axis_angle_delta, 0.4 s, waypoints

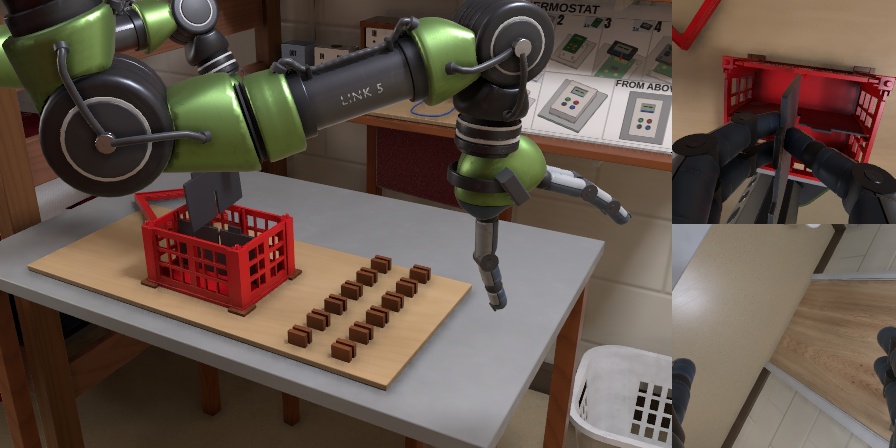R 592 -319 279, 59 -11 -80, 79 -15 60, 126, tips 0 -75 146, 12 74 147, -12 74 147. L 397 263 218, -4 22 -98, 60 -77 -20, 0, tips 0 7 144, 12 -8 146, -12 -8 146. Base. Camera 122 -867 626, 35 84 -41, 92 -39 -1

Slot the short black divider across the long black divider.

right position: 0.0 0.0 0.0; index: 0.0 0.0 0.0; middle: 0.0 0.0 0.0
left position: 0.0 0.0 -1.2; rotation: -0.77 0.64 -0.02 1.6; gripper: 0.0; thumb: 0.0 -2.2 -1.3; index: 0.0 2.0 -1.0; middle: 0.0 2.1 -1.1
base: 0.0 0.0 0.0
